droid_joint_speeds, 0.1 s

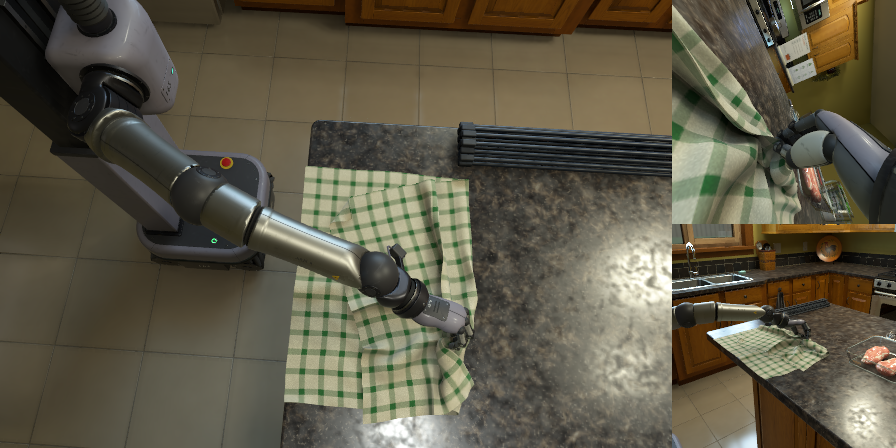R joints 114 38 27 37 -62 -21 7, 711 -485 949, 30 -35 -89, 92 -15 37, 0, tips 14 43 101, 19 49 106, 5 47 105, -11 42 102. Torso joints 660. Camera 519 -581 1767, -2 32 -95, 100 7 0

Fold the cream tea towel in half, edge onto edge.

[0.17, 0.22, 0.08, 0.31, 0.04, -0.12, -0.34, 1.00, 0.000, 0.000, 0.000, 0.000, 0.000, 0.000, 0.000, 0.000, 0.000, 0.000, 0.000, 0.000, 0.000]
